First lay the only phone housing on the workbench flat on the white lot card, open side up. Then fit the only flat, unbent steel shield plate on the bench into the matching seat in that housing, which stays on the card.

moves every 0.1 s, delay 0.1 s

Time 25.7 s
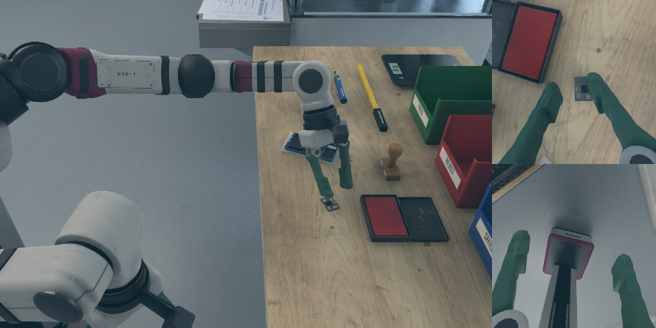C541 R468643323500600500431500428100e409603324 L548659408525585454412500452030e477621450

L501504486498510498500
hold
L500500500500500500500
hold
hold
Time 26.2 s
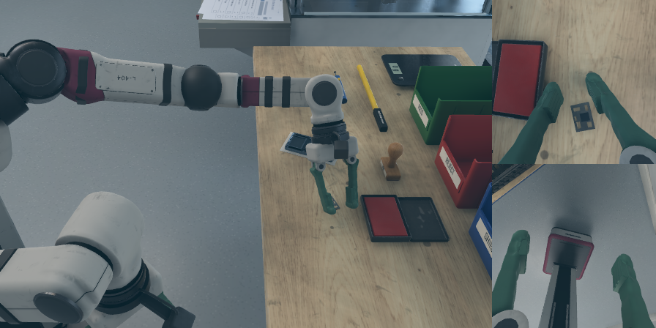C541 R468643323500600500431500428100e409603324 L548661400519583447406500467030e480621441

L500503500500500500470
L500506500
L501508499500499500500
L501508499
L501508500
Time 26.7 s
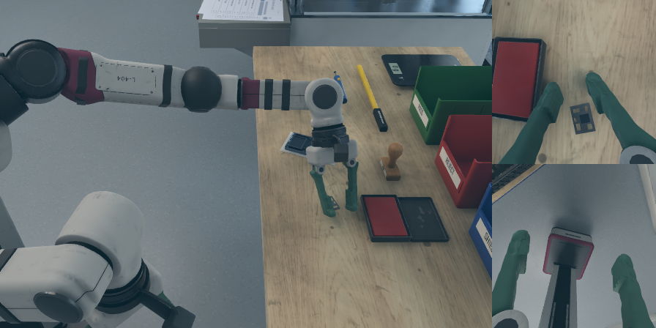C541 R468643323500600500431500428100e409603324 L549663400519583447406500466030e480621441

L500508500
L499505502
L498504505500499500500
L499504508501495500500
L498504512502491501500
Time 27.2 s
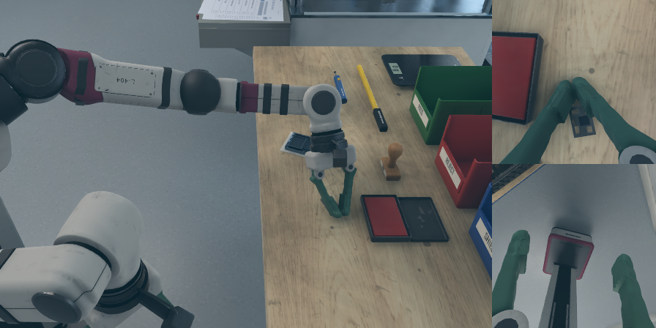C541 R468643323500600500430500428100e409603324 L549666400520583447406500465000e480623441

L497504517503487502500
L497504521503483502500
L497503523504481503500
L496503521504481503500
L495503519504482503500
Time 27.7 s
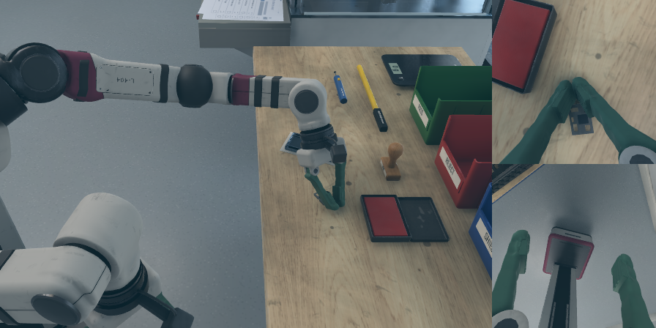C541 R467643323500600500431500428100e409603324 L547666407530586458418500442000e476625451

L493503517504483504500
L493503515503484505500
L493503512503485504500
L493503511503487504500
L493502510502491504500
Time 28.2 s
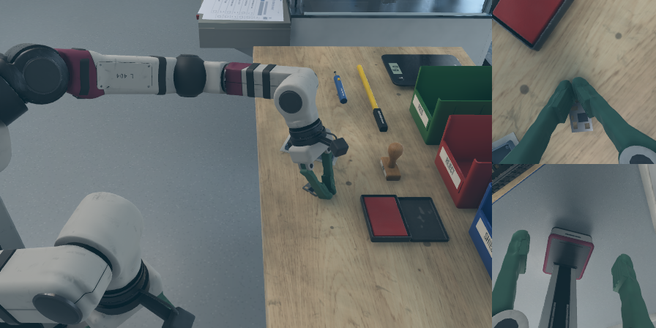C541 R468643323500600500431500428100e409603324 L544666415536589474440500420000e473623458

L495502507502494503500
L497502505502496502500
R500500501 L498502503
hold
hold
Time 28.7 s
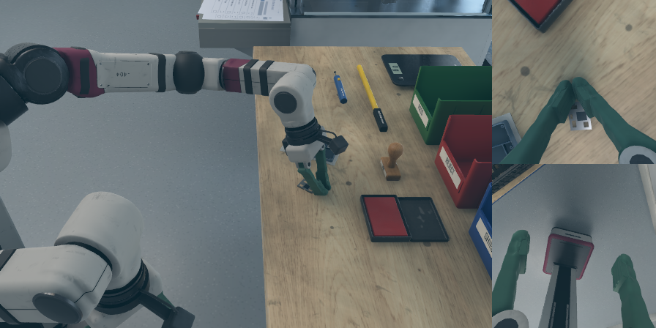C541 R468643323500600500431500428100e409603324 L542666417535591480449500414000e472622459

hold
L498502502500505500500
L497502502500509501500
L495503505501504501500
L493503508501495502500
L490503511502489503500
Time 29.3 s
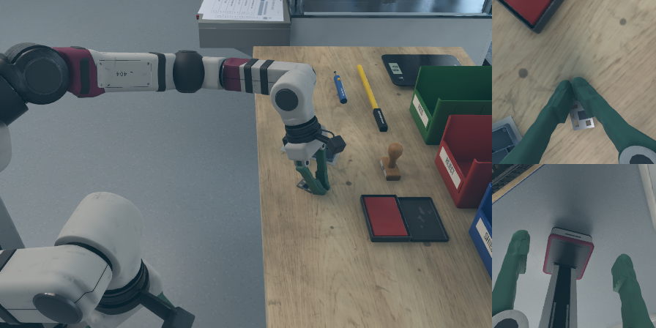C541 R468643323500600500431500428100e409603324 L542666417533591477443500418000e472622460

L488503512502486503500
L487503514502483504500
L484504515502482506500
R499500500 L483504514502482506500
R500500500 L482504512502482505500
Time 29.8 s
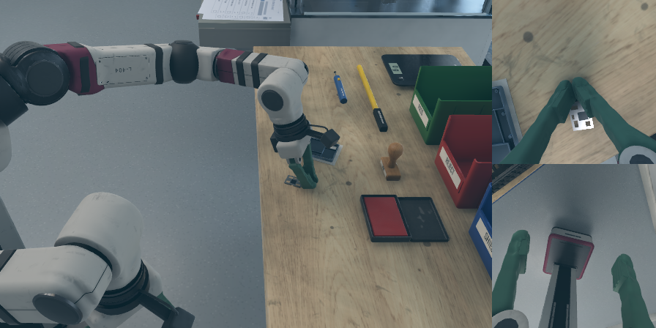C541 R468643323500600500431500428100e409603324 L536666423534593488467500406000e470619465

L481504511502482505500
L481504509501482505500
L482504507500486505500
L485504505500492504500
L488504503500496503500
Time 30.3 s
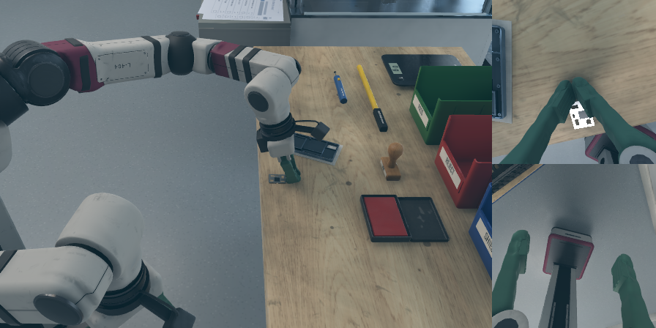C541 R468644323500600500431500428100e409603324 L528666427529596499498500400000e468616468

L490504502
hold
R499499501
hold
hold
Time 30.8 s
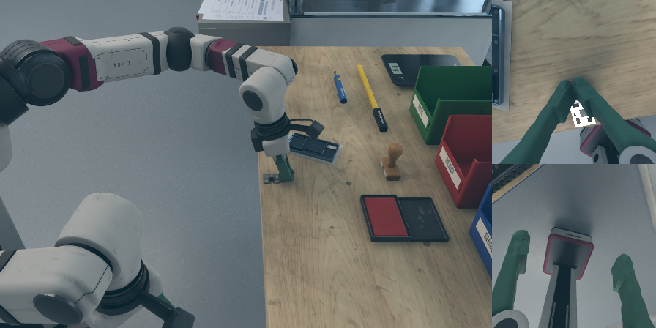C541 R468644323500600500431500428100e409603324 L525667428527596500502500400000e467615469

L493504500
L490504499
L489504499
L489504499500500502500
L490503500
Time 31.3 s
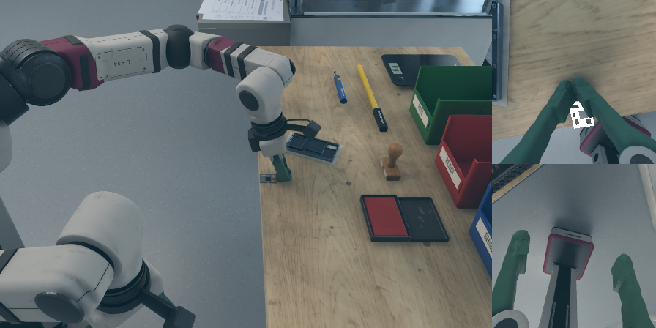C541 R468644323500600500431500428100e409603324 L523667428527596500502500400000e467613470

L491502500
L492502500
L493501500
L495497500
L496492500500500500540
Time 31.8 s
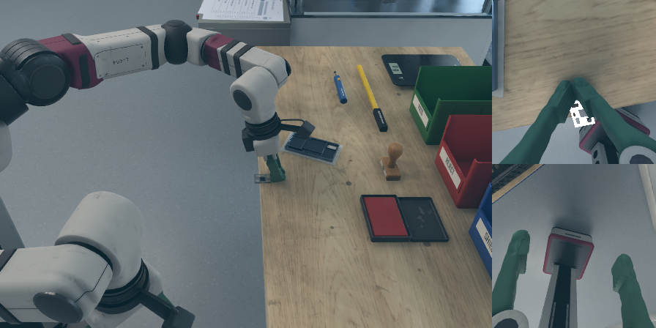C541 R468643323500600500431500428100e409603324 L520667428526597500502500400000e466612472

L489490500500500500540
L479493500500500500540
L474496499500500500540
L476499499500500500536
L482501500
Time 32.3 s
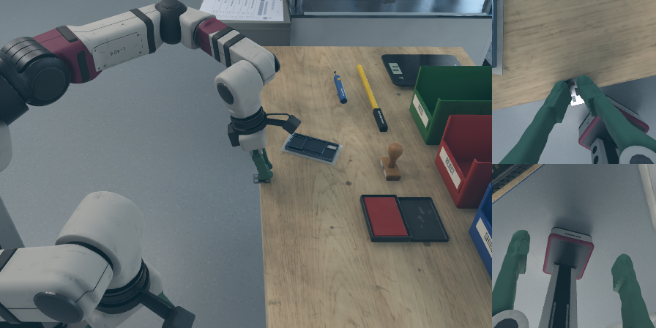C541 R468643323500600500431500428100e409603324 L512663428527596501502500400014e463600475

L489501500
L495501499
hold
hold
hold
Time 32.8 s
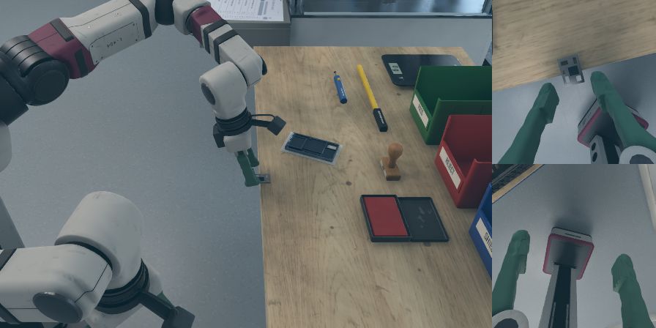C541 R468643323500600500431500428100e409603324 L507664427527596501502500400042e462592475

L500504500
L500508499500499500500
L500509499
L500508499
L499506499
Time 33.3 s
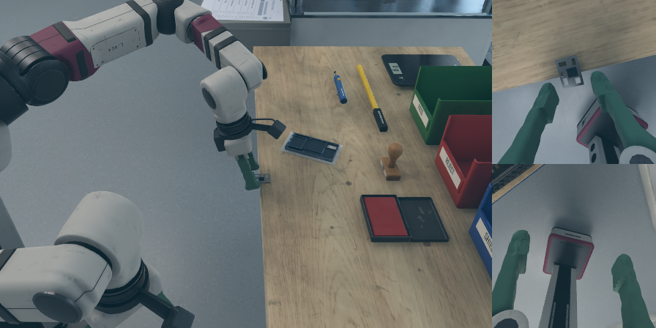C541 R468643323500600500431500428100e409603324 L507666427526597501503500400042e462598476

L499504500
L500502500
L500501500
hold
hold
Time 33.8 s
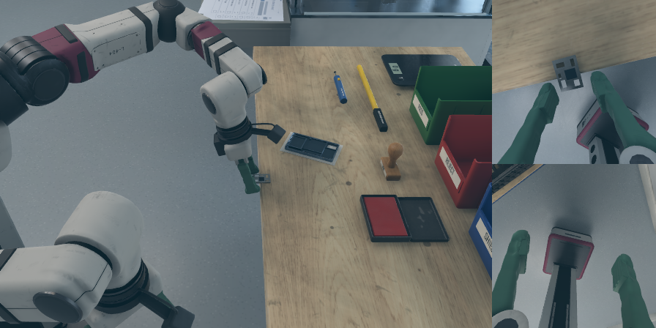C541 R468643323500600500431500428100e409603324 L507668427526596501503500400042e462602476

L499500500500500500472
hold
hold
hold
hold
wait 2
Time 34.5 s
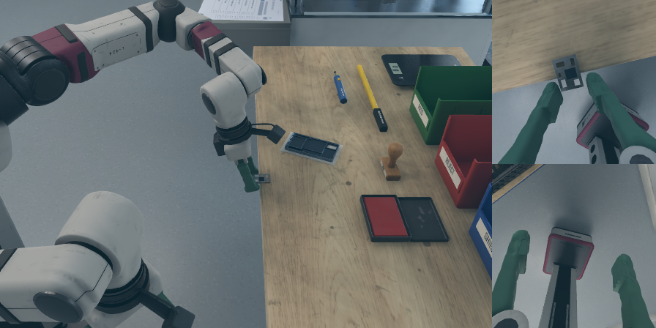C541 R468643323500600500431500428100e409603324 L506669427526596501503500400027e462602476

hold
hold
hold
hold
hold
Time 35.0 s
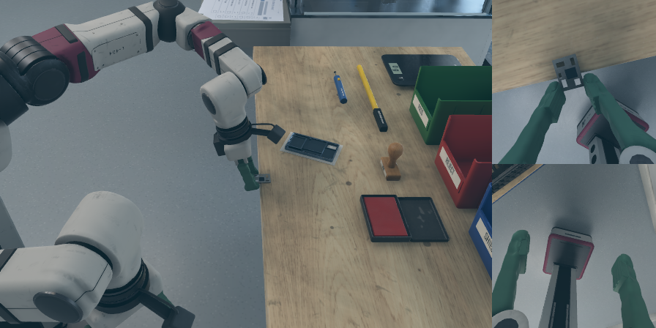C541 R468643323500600500431500428100e409603324 L506669427526596501503500400024e462602476

L500493500
L500486501500499501500
L504484506500492503500
L509486512499485505500
L513489515499482506500
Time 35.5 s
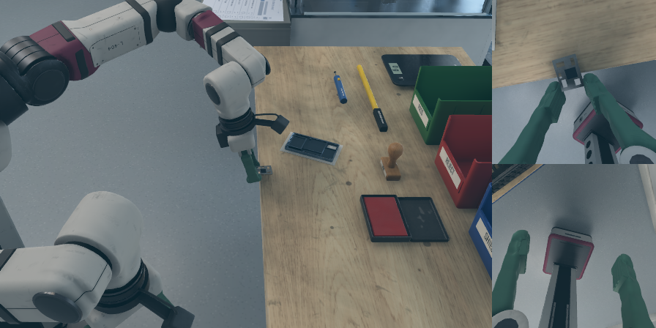C541 R468643323500600500431500428100e409603324 L508663429523597503511500401024e463596475

L514491516499482506500
L514493516499482505500
L514495516499482505500
L515496515498482504500
L516497515498482504500
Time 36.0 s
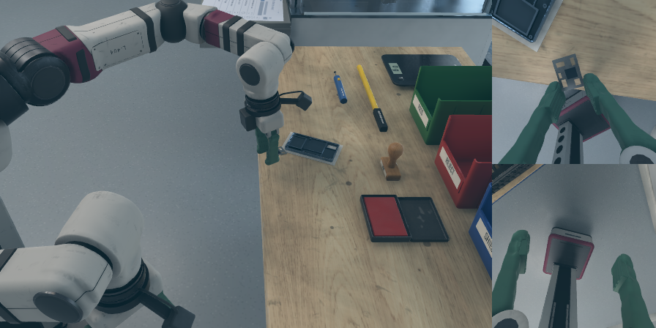C541 R468643323500600500431500428100e409603324 L516659438510599505544500410024e465601474

L515499516498482505500
L514500515497483504500
L515500516497483504500
L515499516497482504500
L515502515496482503500
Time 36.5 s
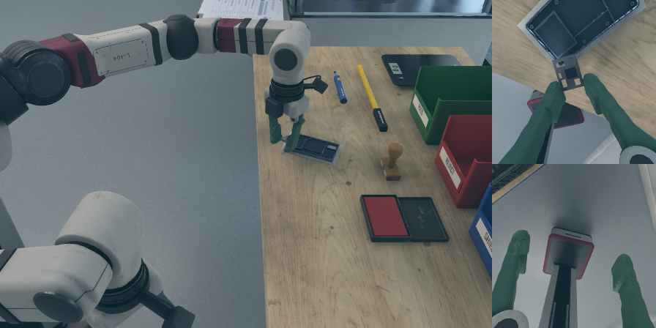C541 R468643323500600500431500428100e409603324 L524658446500600500572500430024e469608469

L515504514496482503500
L513506510496482502500
L509508506497483502500
L505505503498490501500
hold
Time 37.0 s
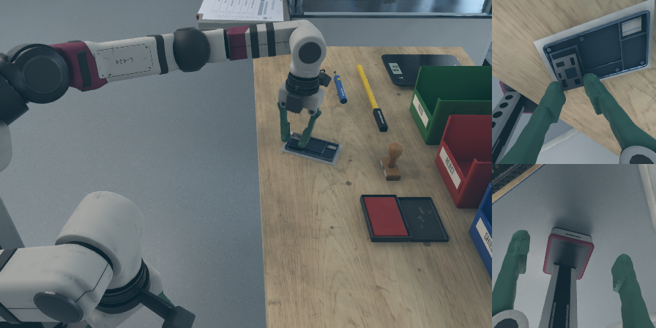C541 R468643323500600500431500428100e409603324 L530661452495599491590501457024e473611462

hold
hold
hold
L500503501499499499500
L500506501497499498500
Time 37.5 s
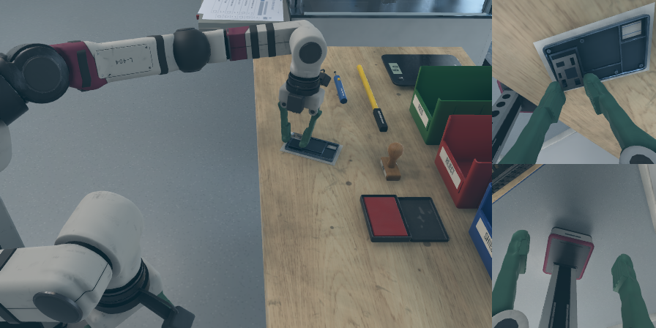C541 R468643323500600500431500428100e409603324 L530661452496599491591500458024e474611461

L499506501
L499504501
L500503500
hold
L500502499
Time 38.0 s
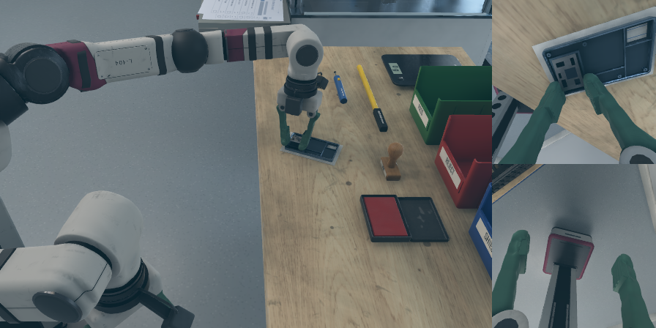C541 R468643323500600500431500428100e409603324 L530664452498599489591497459025e472612463

hold
L500501500
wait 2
L500501500500500500514
L500501500499500500508
hold
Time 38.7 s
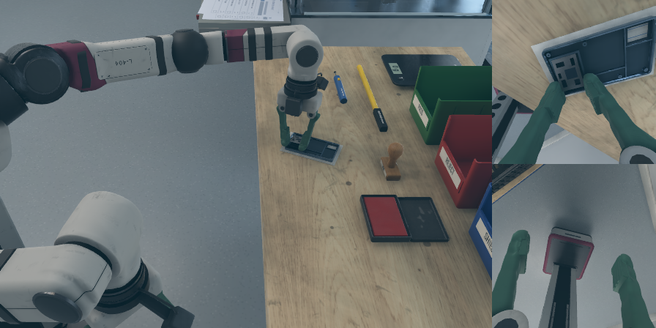C541 R468643323500600500431500428100e409603324 L530664452498599489591497458024e472612463

hold
hold
hold
L500498500501500501500
L499493500501500502500
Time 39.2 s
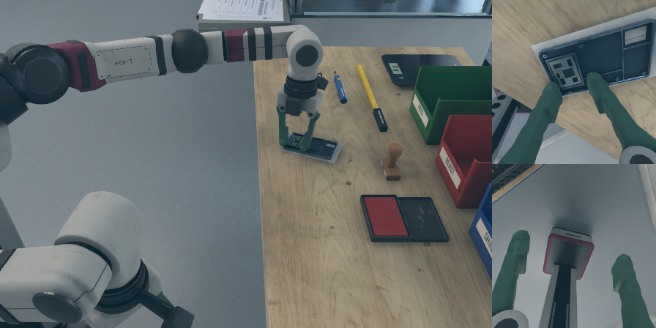C541 R468643323500600500431500428100e409603324 L530664452498599488591497458033e472612463

L499480500503500501522
L499463500506500499500
L498465501506500498500
L498482501
hold
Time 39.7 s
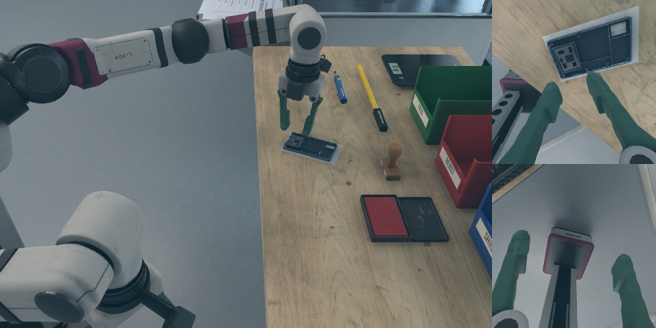C541 R468643323500600500431500428100e409603324 L530652452498600495591500458033e473606463

L501501500500500500500
hold
hold
hold
hold
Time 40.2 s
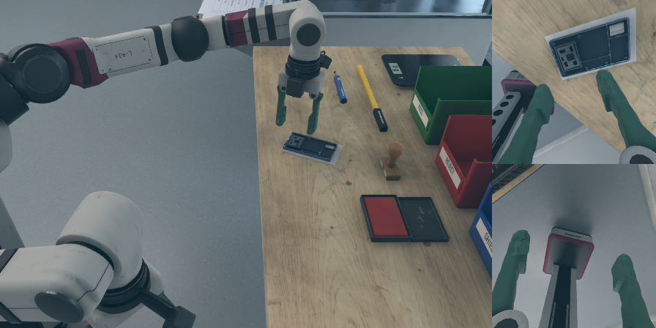C541 R468643323500600500431500428100e409603324 L530651452498600496591500458055e473606463

hold
hold
hold
hold
hold
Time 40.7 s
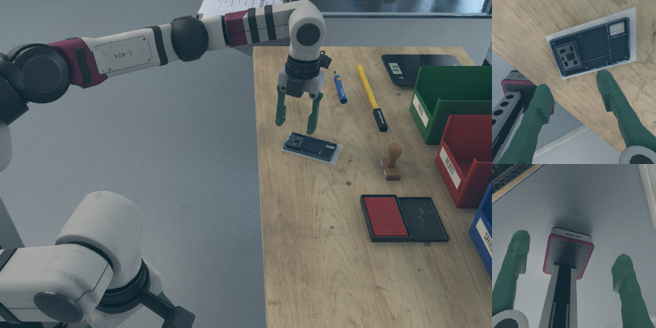C541 R468643323500600500431500428100e409603324 L530651452498600496591500458055e473606463

hold
hold
hold
hold
hold
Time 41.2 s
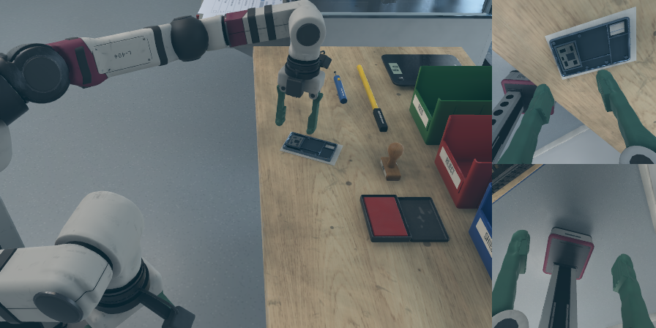C541 R468643323500600500431500428100e409603324 L530651452498600496591500458055e473606463

done
